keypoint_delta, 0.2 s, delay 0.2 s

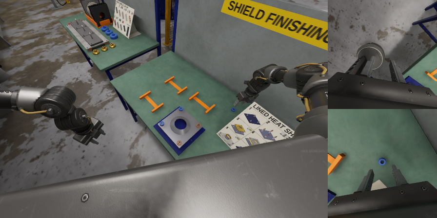R 539 689 472, 0 100 0, 99 0 17, 50. L -329 581 190, 0 100 0, 42 0 91, 42. Base. Head -10 58. Camera 772, 0 85 53, 100 0 0

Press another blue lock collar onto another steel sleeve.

R499547501500500498500500498 L500500500 B500500500
